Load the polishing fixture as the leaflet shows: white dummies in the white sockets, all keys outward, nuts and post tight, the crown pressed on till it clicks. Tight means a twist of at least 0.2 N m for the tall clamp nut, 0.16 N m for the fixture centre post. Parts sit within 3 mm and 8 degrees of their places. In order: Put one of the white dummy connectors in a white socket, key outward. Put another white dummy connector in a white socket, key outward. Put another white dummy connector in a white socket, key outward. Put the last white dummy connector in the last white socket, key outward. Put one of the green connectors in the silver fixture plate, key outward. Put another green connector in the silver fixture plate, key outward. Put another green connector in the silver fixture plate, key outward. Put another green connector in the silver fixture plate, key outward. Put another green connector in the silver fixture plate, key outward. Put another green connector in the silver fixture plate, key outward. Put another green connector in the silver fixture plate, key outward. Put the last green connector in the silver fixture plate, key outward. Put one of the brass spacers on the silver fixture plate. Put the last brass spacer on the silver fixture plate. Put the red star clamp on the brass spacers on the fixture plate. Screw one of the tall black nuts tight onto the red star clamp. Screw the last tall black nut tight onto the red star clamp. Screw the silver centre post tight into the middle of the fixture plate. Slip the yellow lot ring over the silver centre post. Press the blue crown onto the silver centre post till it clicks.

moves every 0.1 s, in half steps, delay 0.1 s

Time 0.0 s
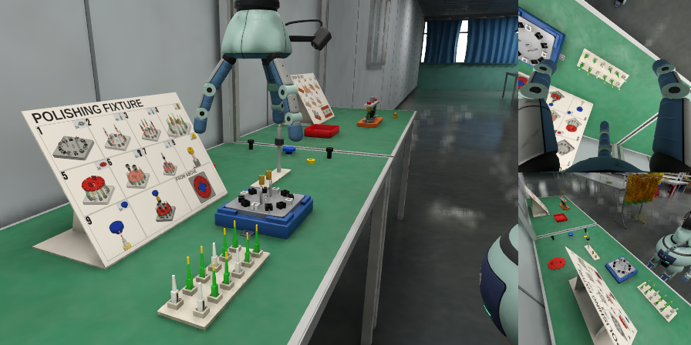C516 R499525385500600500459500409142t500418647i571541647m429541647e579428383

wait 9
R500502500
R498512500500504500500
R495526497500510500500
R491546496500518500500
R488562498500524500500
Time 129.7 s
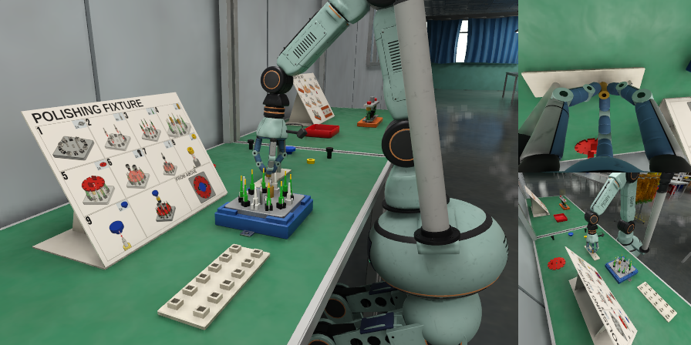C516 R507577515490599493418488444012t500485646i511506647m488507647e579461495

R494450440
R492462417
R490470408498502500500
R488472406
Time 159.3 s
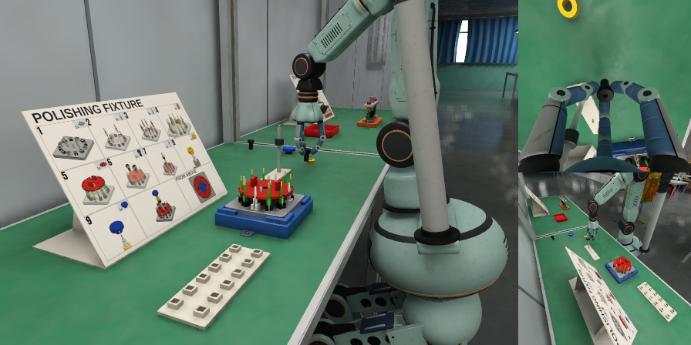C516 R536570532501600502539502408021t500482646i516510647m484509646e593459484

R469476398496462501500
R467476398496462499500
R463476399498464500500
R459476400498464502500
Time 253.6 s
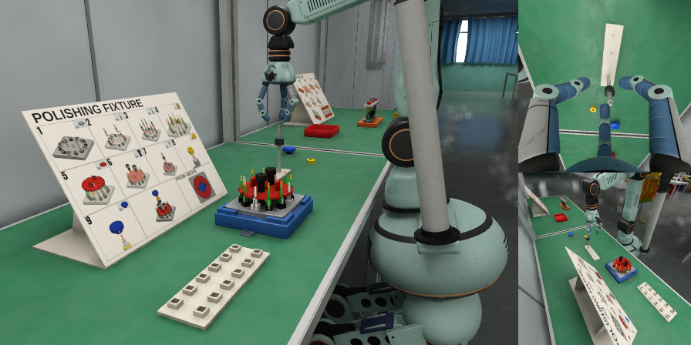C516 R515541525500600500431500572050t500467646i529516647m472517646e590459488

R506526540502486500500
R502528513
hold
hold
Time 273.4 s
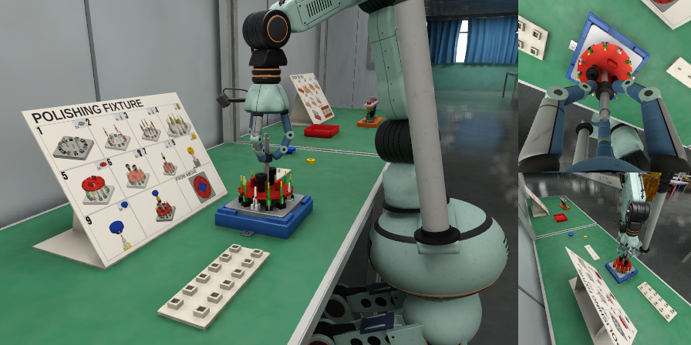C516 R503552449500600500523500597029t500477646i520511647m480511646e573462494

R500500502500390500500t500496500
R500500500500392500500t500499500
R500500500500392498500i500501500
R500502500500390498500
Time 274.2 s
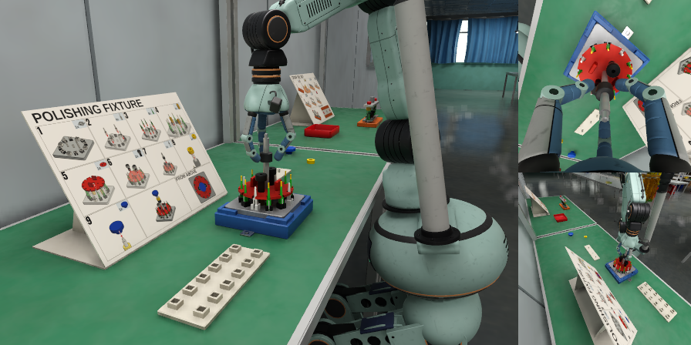C516 R504552449500600501401500515036t500474646i523513647m477513647e573462494

R500500500500390500500
R500500500500392500500
R500500500500390498500
R500500500500392498500
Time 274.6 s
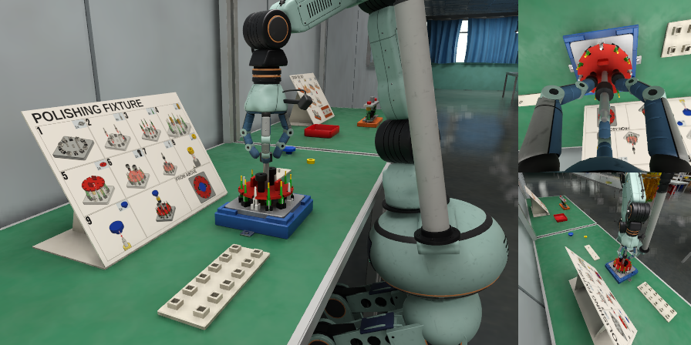C516 R504552449500600500423500437036t500474646i523513647m477513647e573462494

R498500500500390500500
R500500500500392500500
R500500500500392500500
R500500500500390500500
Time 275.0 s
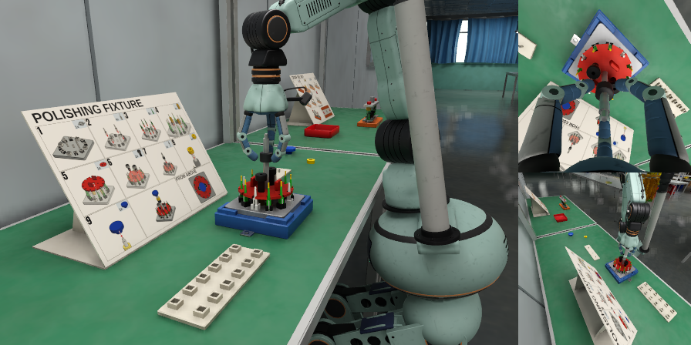C516 R504552449500600500495500400036t500474646i523513647m477513647e573462494

R500500500500392500500
R500500500500390500500
R500502502500390500500
R500502502500392500500
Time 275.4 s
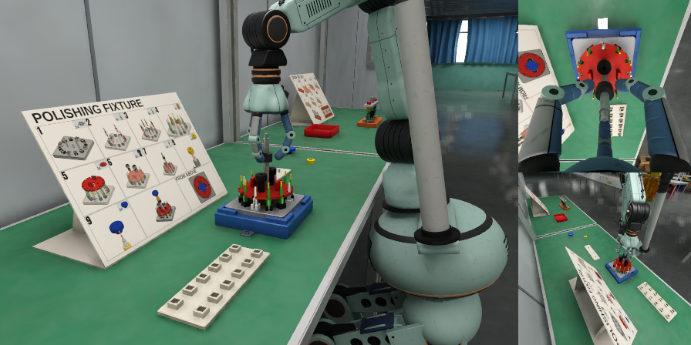C516 R503552450500600500570500428036t500474646i523513647m477513647e573462494

R500500500500390500500
R500498498500392500500t500505500i495497499m504498500
R502498500500392500500
R502500500500398500500t500505500i495497500m504498500
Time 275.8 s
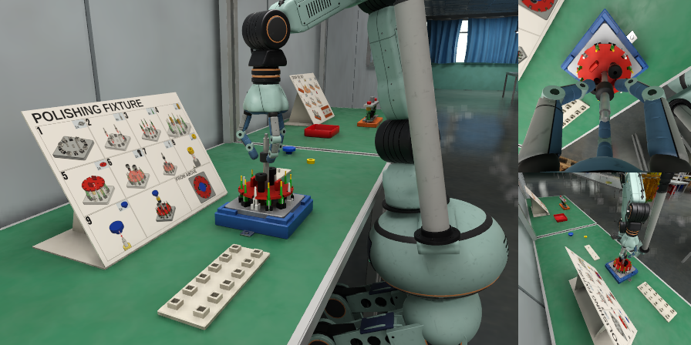C516 R503552450500600500600500503030t500478647i520512647m480512647e573462494

R500500500500438500500t500505500i496497500m504497500
R500500500500478500500t500500499i496497500m504497500
R500500500t500499500i499499500m504497500
Rt500503498i497498498m503499498
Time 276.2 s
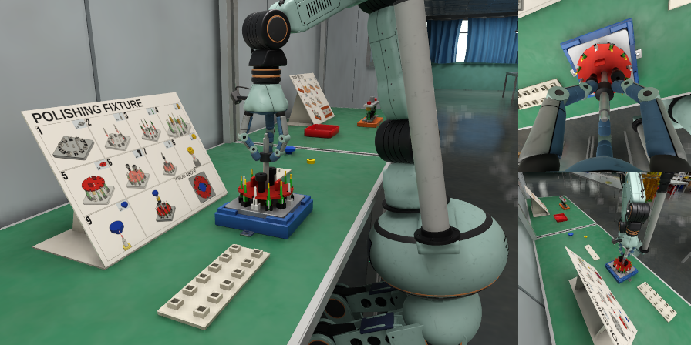C516 R503552450500600500595500531025t500478647i517510647m483510647e573462494

Rt500508497i493496496m507497496
Rt500511496i488493494m511494494
R500502500
R500502500
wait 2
R500502500500546500500
R500502500500592500500
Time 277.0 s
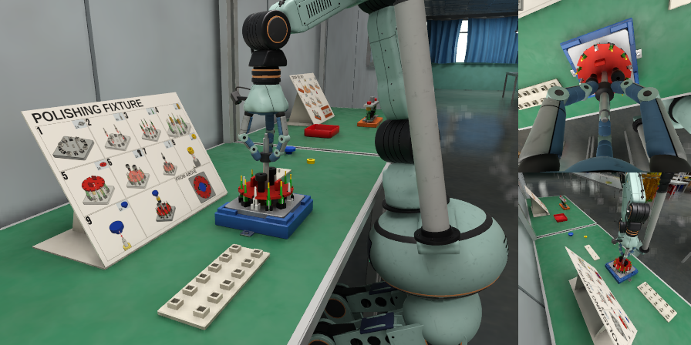C516 R503552450500600500596500527022t500481646i516510646m483510646e573462494

R500502500500608500500
R500502500500610500500
R500502500500612500500
R500502500500610500500
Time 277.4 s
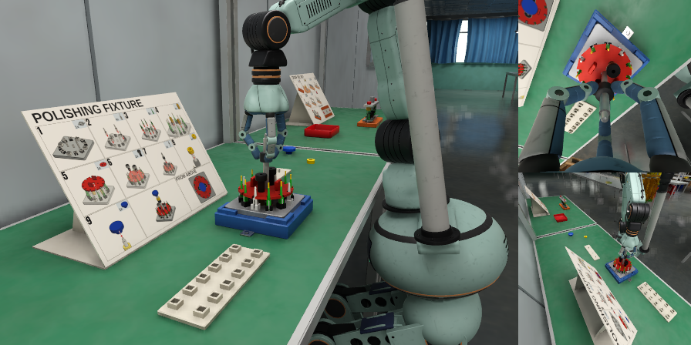C516 R503552450500600500586500449022t500481646i516510646m483510646e573462494

R500502500500610500500
R500500500500610500500i488494494
R500502500500610500500
R500502500500610500500
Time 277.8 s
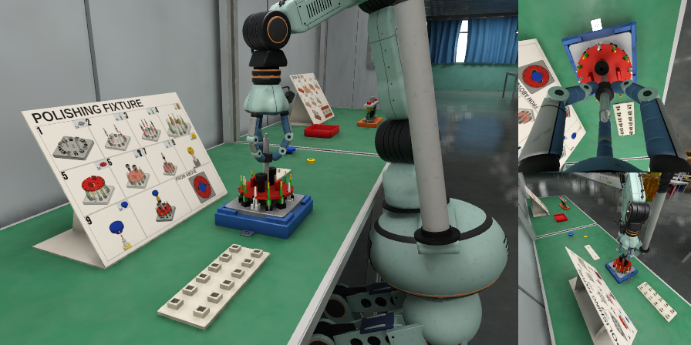C516 R504552450500600500520500402022t500481646i516510646m483510646e573462494

R500502500500610500500
R500502500500608500500
R500500500500610500500
R498500500500610500500
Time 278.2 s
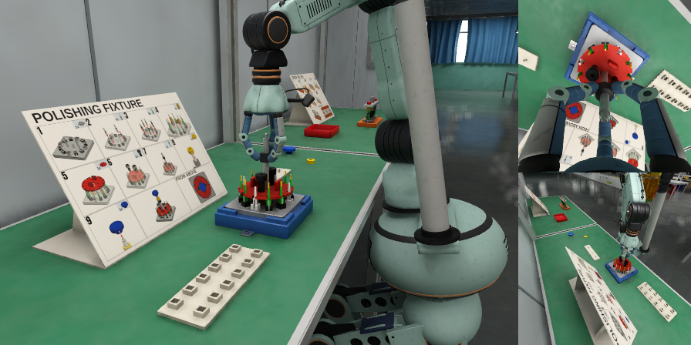C516 R504552449500600500441500420022t500481646i516510646m483510646e573462494

R498500500500608500500
R498500500500608500500
R498500500500608500500
R500500500500608500500
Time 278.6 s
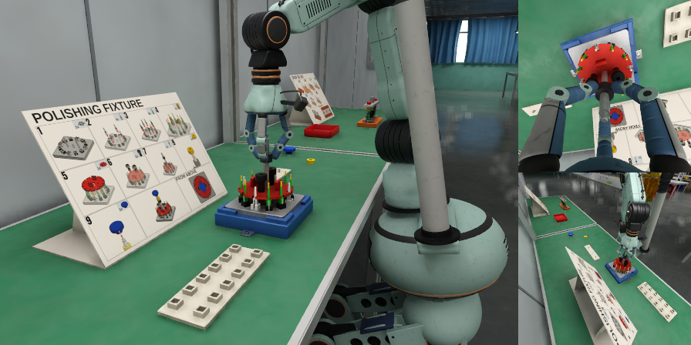C516 R504552449500600501401500489022t500481646i516510646m483510646e572462494

R500500500500610502500
R500500500500610502500
R500500500500610500500
R500500500500610500500
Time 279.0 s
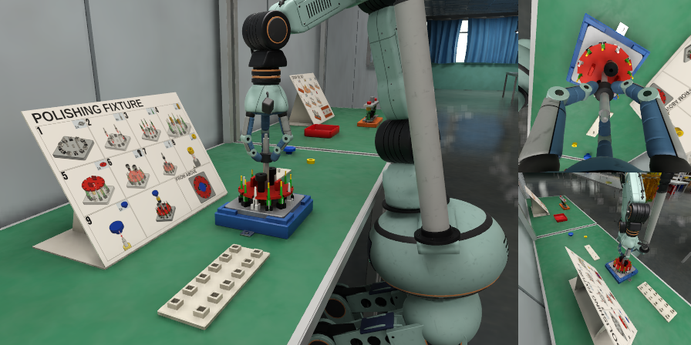C516 R503552449500600500425500566022t500481646i516510646m483510646e573462494

R500500500500608500500i488495495
R500500500500608500500
R500500500500610500500
R500500500502610500500
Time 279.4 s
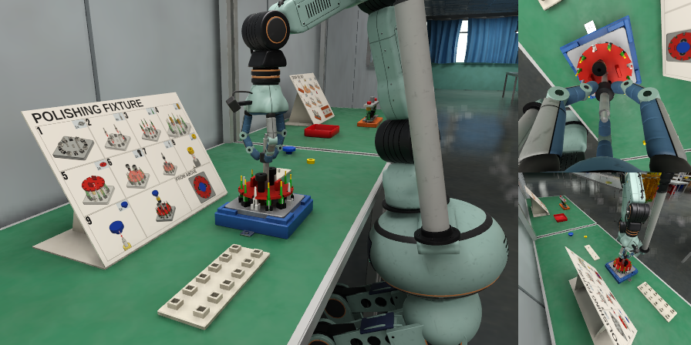C516 R503552449501600500497500600022t500481646i516510646m483510646e573462494

R500500500502610500500
R500500500500602500500
R500500500500564500500
hold
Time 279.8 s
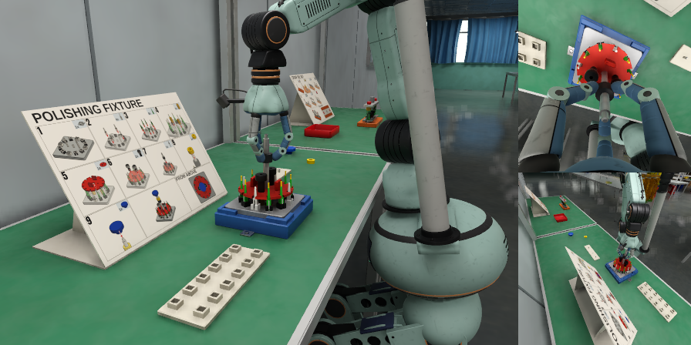C516 R503552449501600500567499574022t500481646i516511646m483510646e573462494

hold
hold
Rt500504499i494497498m505497498
R500502500500492500500t500501500i499500500m501500500
R500502500500454500500t500498500i502501500m498501500
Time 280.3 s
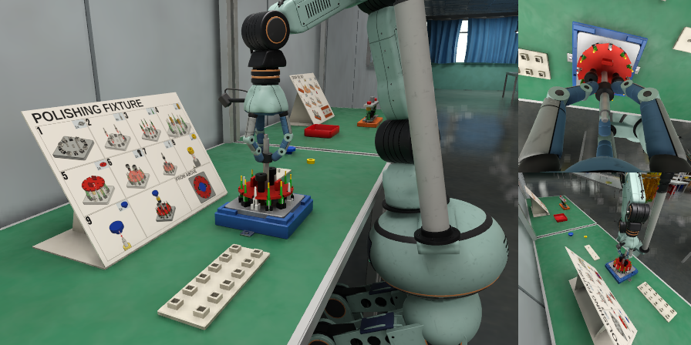C516 R503552449501600500570499572023t500481646i516511647m483510646e572462494

R500502500500414500500t500496500i504502500m497502500
R500502500500396500500t500494500i506502500m496503500
R500500500500390500500t500494500i506502500m496503500
R500500500500390500500t500497500i503501500m497501500
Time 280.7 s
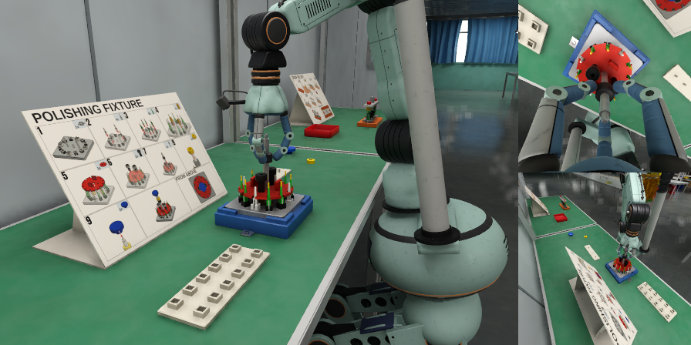C516 R503553449500600501513499599032t500476647i520513647m479512647e572462494

R500500500500392500500i501500500m499500500
R500500500498392500500
R500500500498390500500
R500500500500392500500
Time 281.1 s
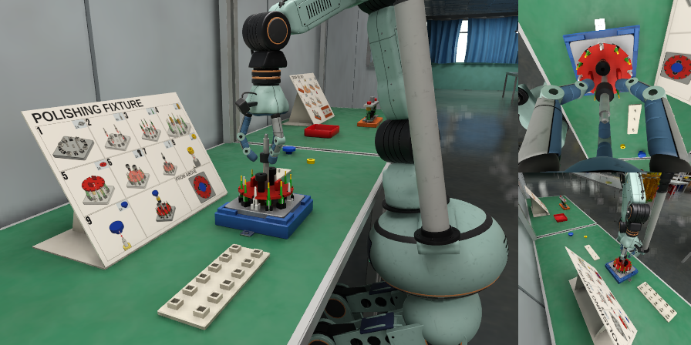C516 R503553449500600500436500577036t500474646i522514647m477513647e573462494

R500498500500390500500
R500500500500390498500
R500500500500390500500
R500500500500390500500
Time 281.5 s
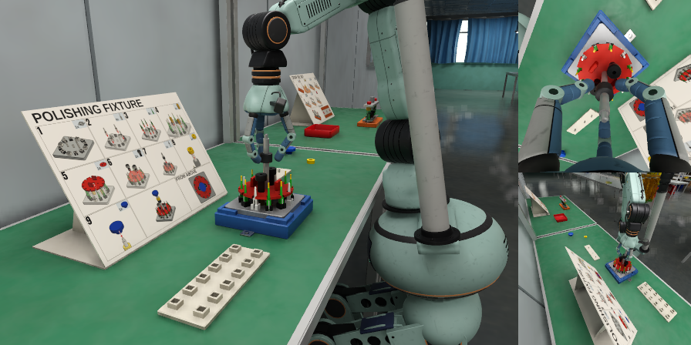C516 R504553449500600500400500504036t500474646i522513647m478513647e573462494

R500500500500392500500
R500500500500392500500
R500500500500390500500
R500500500500392500500
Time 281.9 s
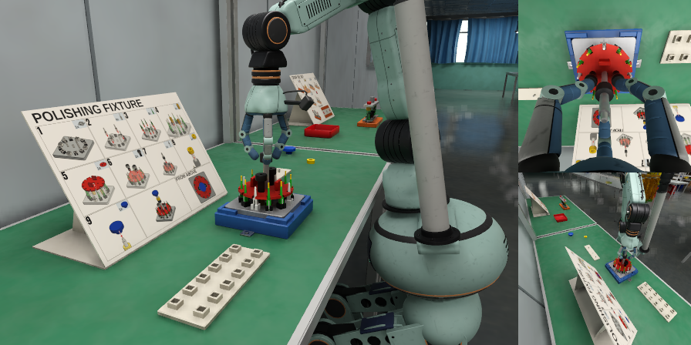C516 R504553449500600500430500429036t500474646i522513647m478513647e573462494

R500500502500390500500
R500500502500390500500
R500500500500392500500
R500500498502390500500
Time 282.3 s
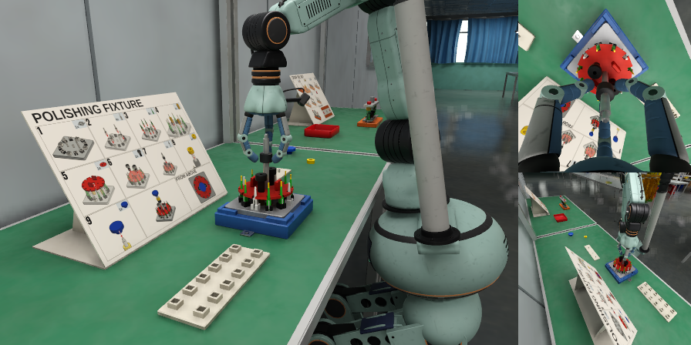C516 R504553450500600499505499400036t500474646i522513647m478513647e573462494

R500500500502392500500
R500500500500392500500
R500502500500390500500
R500500500500390500500
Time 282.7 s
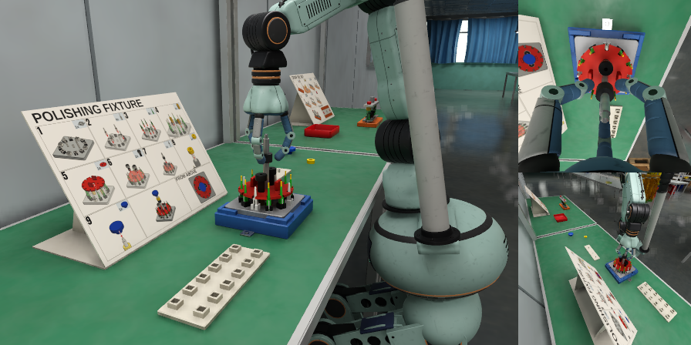C516 R503553450500600500577500436036t500474646i522513647m478513647e573462494

R500500500500390500500t500505500i495497500m505498500
R500500500500392500500
R500500500500398500500t500505500i495497500m505497500
R500500500500436500500t500505500i495497500m505497500
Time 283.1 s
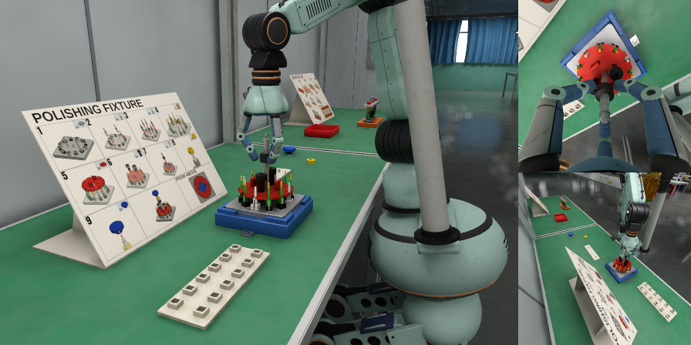C516 R503553450500600500599500513028t500478646i519511647m481511647e573462494

Rt500505500i495497500m505497500
Rt500501500i498498499m502499499
Rt500503498i494496497m506497497
R500500500500508500500t500507496i490494494m510494494
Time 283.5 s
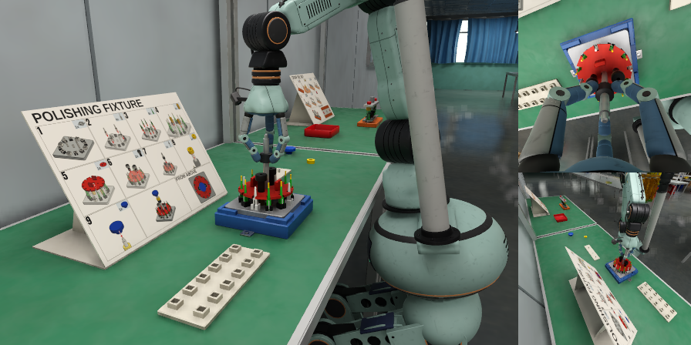C516 R503553450500600500595500531024t500480647i517510648m482510647e573462494

R500500500500546500500t500509496i488493494m512493494
R500500500500586500500
R500498500500606500500
R500498500500608500500
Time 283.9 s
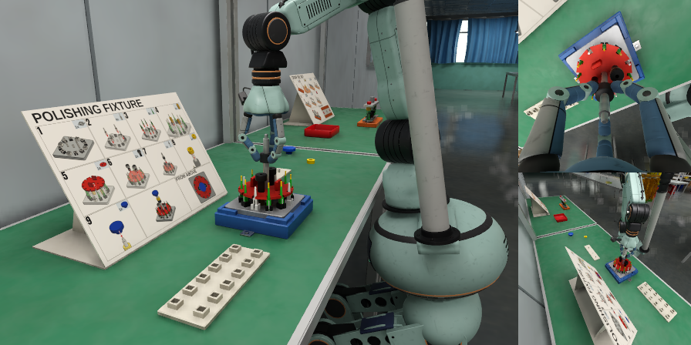C516 R503553450500600500599500488023t500481646i516509647m483510647e573462494

R500498500500610500500
R500498500500612500500
R498498500500610500500
R498498500500608500500
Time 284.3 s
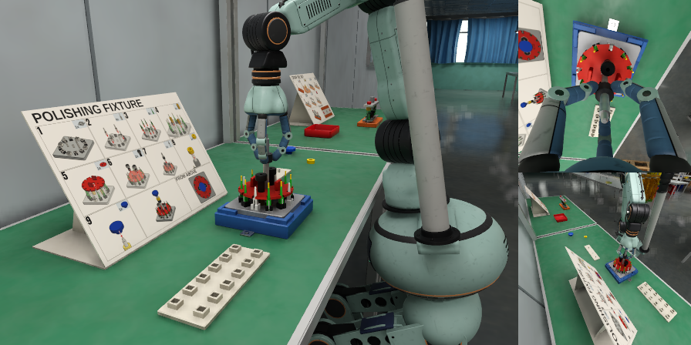C516 R504553450500600500558500418023t500481646i516509647m483510647e573462494

R498498500500610500500
R498498500500610500500
R500498500500610500500
R500498500500608500500
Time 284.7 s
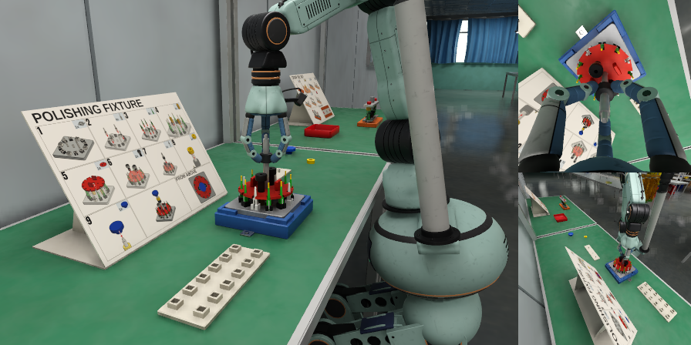C516 R504553449500600500479500402022t500481646i517509647m484510646e573462494

R500498500500610500500
R500498500500610500500
R500498500500610500500
R500498500500610500500
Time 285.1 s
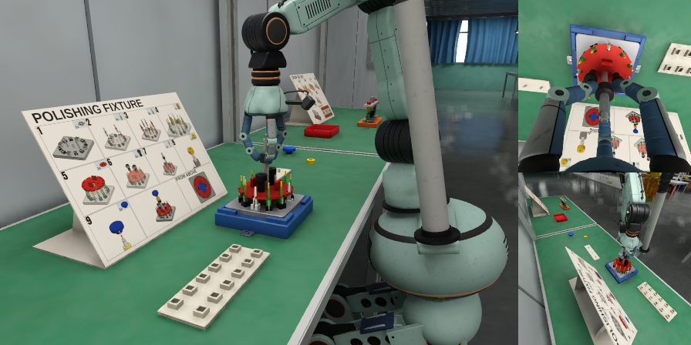C516 R504553449500600500414500449022t500481646i517509647m484510647e572462494

R500498500500610500500i487495494m510493495
R500498500500608500500
R500498500502610500500
R500498500502610500500
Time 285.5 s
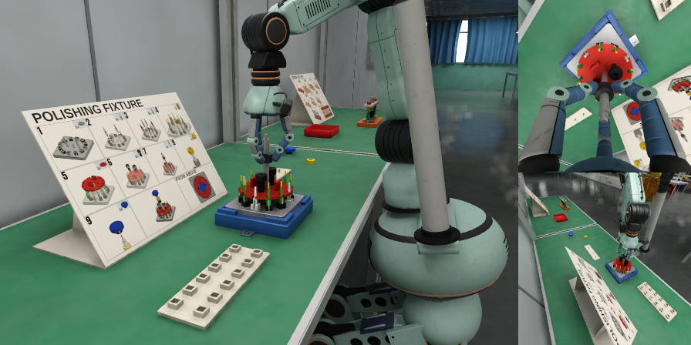C516 R504553449500600500405500530023t500481646i516510647m483509647e572462494

R500498500500608502500
R500498500500610502500
R500498500500610500500
R500498500500610500500
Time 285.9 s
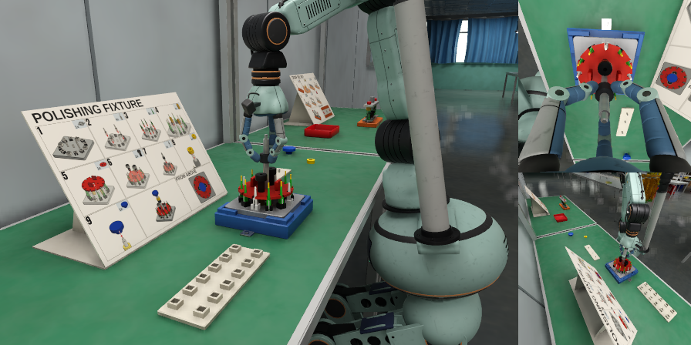C516 R503553449500600501457500591022t500481646i516510647m483509647e572462494

R502498500500610500500
R502498498500608500500
R500498500500608500500
R500498500502600500500
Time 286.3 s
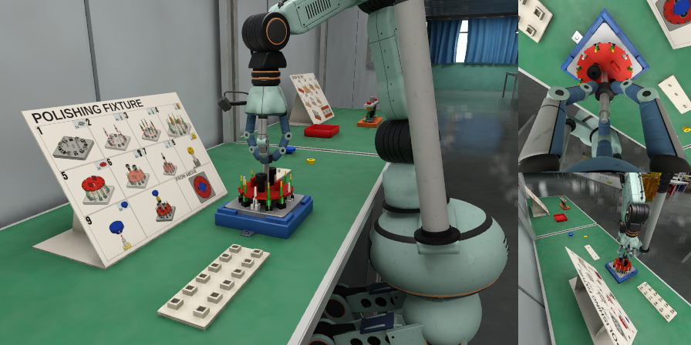C516 R503553449501600500538500592022t500481646i516510647m483509647e573462494

R500498500502564500500
hold
hold
hold
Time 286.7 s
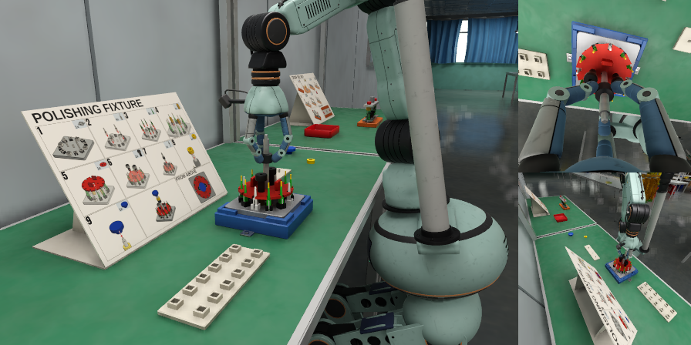C516 R503553449501600501570499571022t500481646i516510647m483509647e572462494

hold
R502496500
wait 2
Rt500506497i492495496m509495496
R500498500500492500500t500502499i497498499m503498499
R500498500500454500500t500499500i501501500m499501500
R500498500500414500500t500497500i503502500m497502500
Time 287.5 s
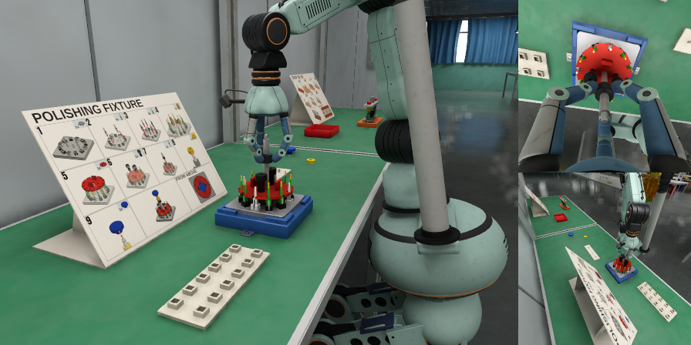C516 R503553449501600501564499576024t500480646i516510647m482509647e573462494

R500498500500396500500t500495500i505502500m496503500
R500498500498392500500t500494500i506503500m495504500
R500500500498392500500t500497500i504502500m497503500
R502502500500392500500
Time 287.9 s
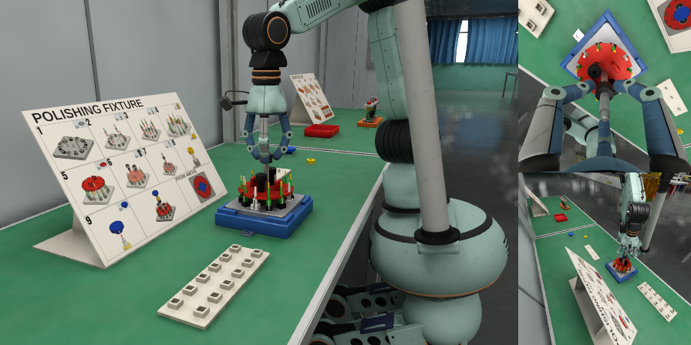C516 R503552449500600500492500600035t500474647i521513647m478512647e573462494

R502502500500390500500
R500500500500390500500
R498500500500390500500i500499499
R500500500500390498500
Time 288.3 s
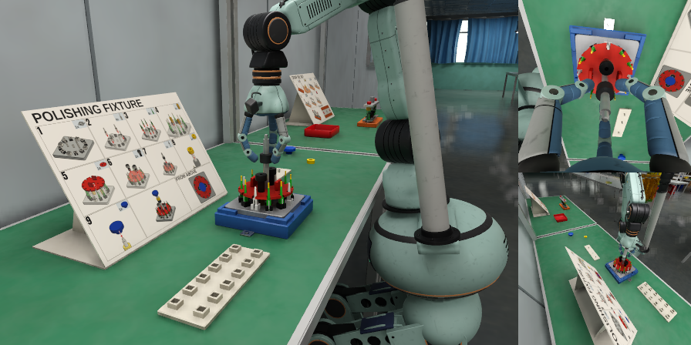C516 R504553449500600500421499561037t500474647i523514647m477513647e573462494

R500500500500392498500
R500500500500392500500
R500500500500392500500
R500498500500390500500
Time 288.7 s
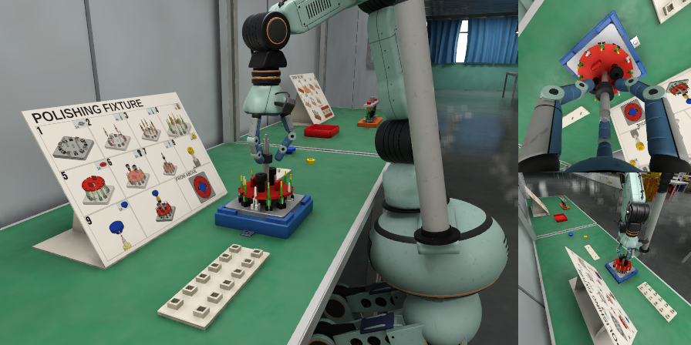C516 R504553449500600500401500483036t500474647i522513646m477513647e573462494

R498498500500390500500
R500500500500392500500
R500502500500390500500
R500502500500390500500
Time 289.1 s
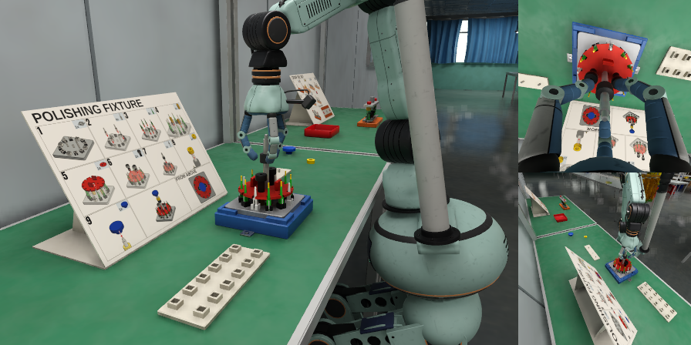C516 R504553450500600500446500416036t500474647i522513646m477513647e573462494

R500500500500392500500
R500500500500392500500
R500500500500390500500
R500500500500392500500
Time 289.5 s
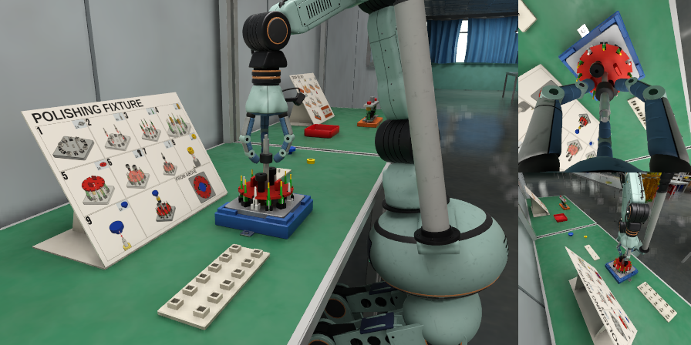C516 R504553450500600500525500403036t500474647i522513646m477513647e573462494

R500500500500390500500
R500500500502392500500
R500500500502392500500
R500500498500392500500t500505500i496498500m505497499
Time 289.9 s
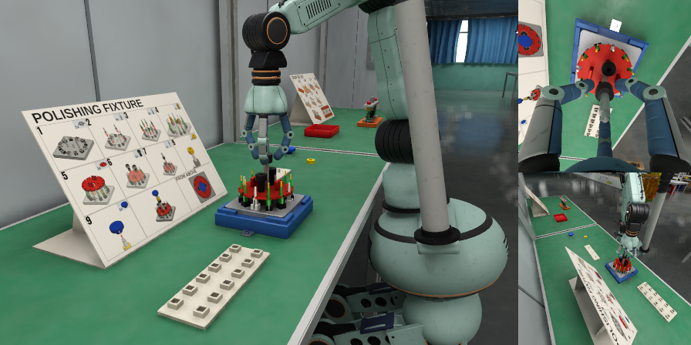C516 R503553450500600500588500453036t500474647i522513646m477513647e573462494

R500500498500390500500
R500500500500398500500t500505500
R500500500500438500500t500505500i496498500m504497500
R500500500500478500500t500505500i496498500m504498500
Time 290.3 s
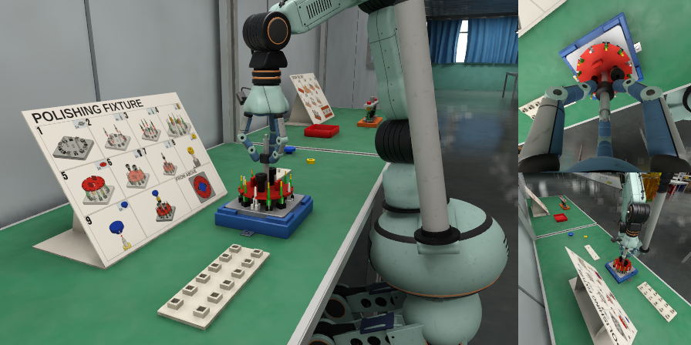C516 R503553449500600500596500527027t500479647i519511646m482511646e573462494

Rt500500499i496498500m504498500
Rt500505498i495497498m505497498
R500500500500508500500t500513493i485491491m515491491
R500500500500546500500t500521489i476486484m523486484
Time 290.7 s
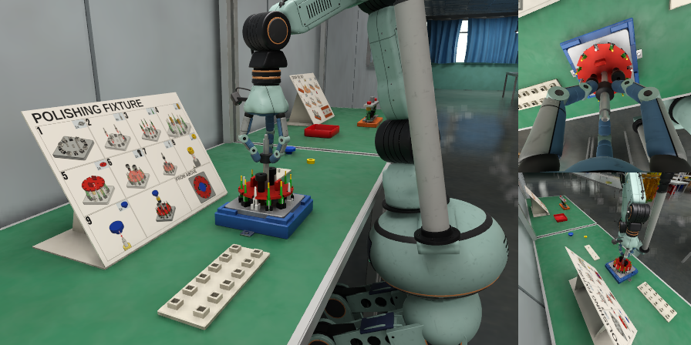C516 R503553449500600500595500530024t500480647i518510647m483510647e573462494

R500500500500586500500t500522489i475486483m525485483
R500498500500604500500t500521489
R500498500500608500500m524486484
R500498500500608500500
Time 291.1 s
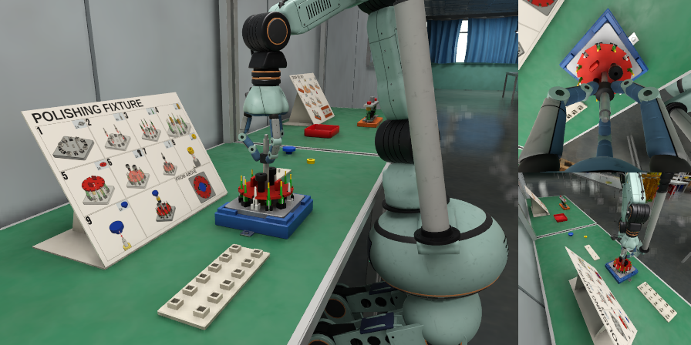C516 R503553449500600500595500468021t500482646i517509646m484509646e573462494

R500496500500608500500
R500496500500608500500
R500498500500608500500
R502498500500608500500
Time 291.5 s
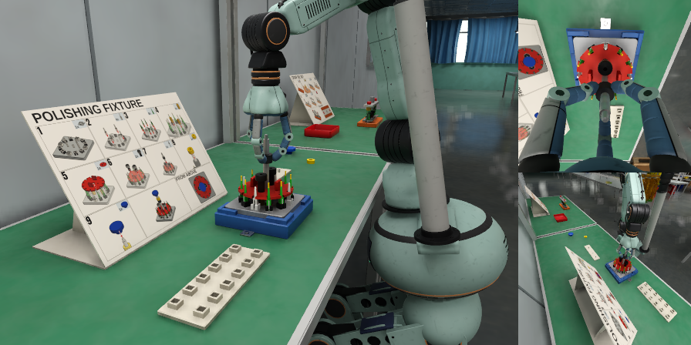C516 R503553450500600500541500409021t500482646i517509646m484509646e572462494

R502498500500608500500
R502498500500610500500
R502498500500610500500
R502498500500608500500
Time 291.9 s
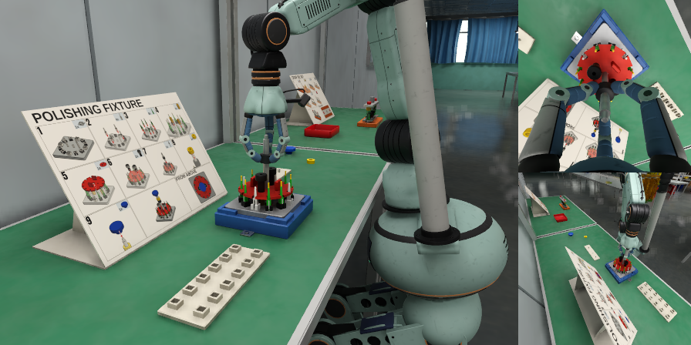C516 R504553450500600500461500408021t500482646i516510646m484509646e573462494

R502498500500608500500
R500496500500608500500
R500496500500608500500
R500496500500608500500
